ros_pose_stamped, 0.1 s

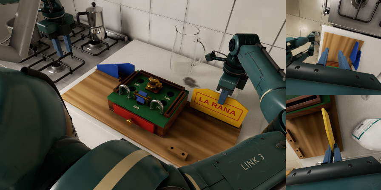R 580 -239 1031, 0 0 -100, 100 1 0, 5. L 404 314 1118, 0 0 -100, 100 0 0, 31. Base. Camera 18 -277 1515, 61 39 -69, 55 -83 2
right_pose: {position: {x: 0.5800, y: -0.2394, z: 1.0308}, orientation: {x: -0.705, y: -0.709, z: 0.001, w: 0.001}}
right_gripper: {position: 0.0055}
left_pose: {position: {x: 0.4044, y: 0.3142, z: 1.1181}, orientation: {x: -0.706, y: -0.708, z: -0.002, w: 0.000}}
left_gripper: {position: 0.0305}
base: {forward: 0.0000, left: 0.0000, turn_left: 0.000}

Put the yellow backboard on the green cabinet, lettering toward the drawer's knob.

right_pose: {position: {x: 0.5800, y: -0.2362, z: 1.0676}, orientation: {x: -0.705, y: -0.709, z: 0.001, w: 0.000}}
right_gripper: {position: 0.0000}
left_pose: {position: {x: 0.4040, y: 0.3140, z: 1.1180}, orientation: {x: -0.706, y: -0.708, z: -0.002, w: 0.000}}
base: {forward: -0.0001, left: 0.0000, turn_left: 0.000}
